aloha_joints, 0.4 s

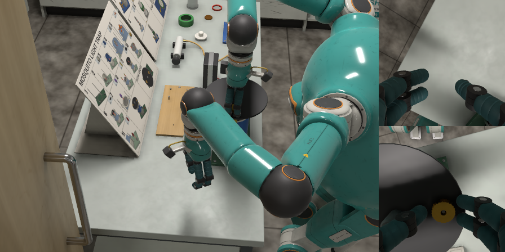R joints 137 21 -73 96 112 -90 13, 312 139 217, 0 0 -100, -5 100 0, 32, tips 0 -25 145, 12 24 147, -12 24 147. L joints 105 111 -73 132 -73 85 -2, 352 349 151, 0 0 -100, 68 -74 0, 30, tips 0 24 145, 12 -23 146, -12 -23 146. Torso joints 407. Base. Camera 102 1163 1140, 23 -68 -69, -95 -32 1
[1.827, 1.938, -1.282, 2.310, -1.270, 1.481, -0.031, 0.23, 0.000, 0.024, 0.145, 0.012, -0.023, 0.146, -0.012, -0.023, 0.146, 2.383, 0.365, -1.267, 1.677, 1.960, -1.563, 0.222, 0.26, 0.000, -0.025, 0.145, 0.012, 0.024, 0.147, -0.012, 0.024, 0.147, 0.407, 0.000, 0.000, 0.000]

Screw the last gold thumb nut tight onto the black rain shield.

[1.830, 1.939, -1.279, 2.310, -1.267, 1.483, -0.031, 0.24, 0.000, 0.024, 0.145, 0.012, -0.023, 0.146, -0.012, -0.023, 0.146, 2.300, 0.330, -1.167, 1.669, 1.880, -1.661, -0.711, 0.25, 0.000, -0.025, 0.145, 0.012, 0.024, 0.147, -0.012, 0.024, 0.146, 0.406, 0.000, 0.000, 0.000]
